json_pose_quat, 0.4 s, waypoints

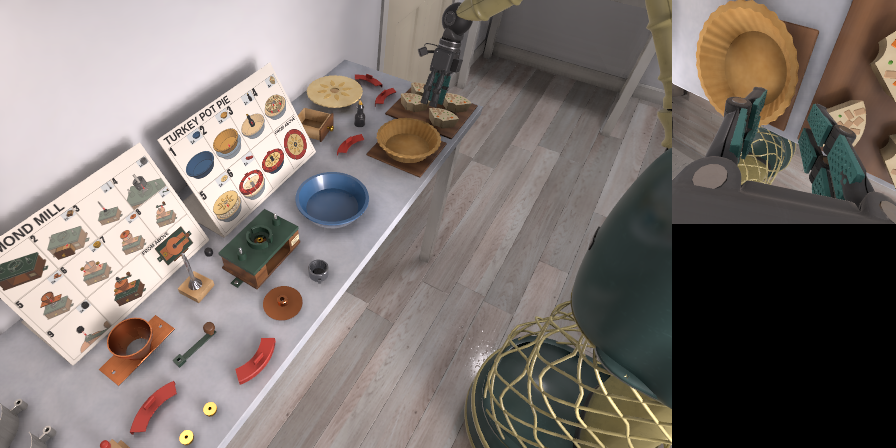R 758 -299 991, -1 36 -93, 0 -93 -36, 48. Base. Camera 314 902 1822, 37 -55 -75, -83 -56 0
{"arm": {"position": [0.758, -0.299, 0.991], "rotation": [0.184, -0.983, -0.002, 0.004], "gripper": 0.048}, "base": [0.000, 0.000, 0.000]}

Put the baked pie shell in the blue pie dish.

{"arm": {"position": [0.772, -0.299, 0.961], "rotation": [0.215, -0.977, 0.001, 0.000], "gripper": 0.045}}
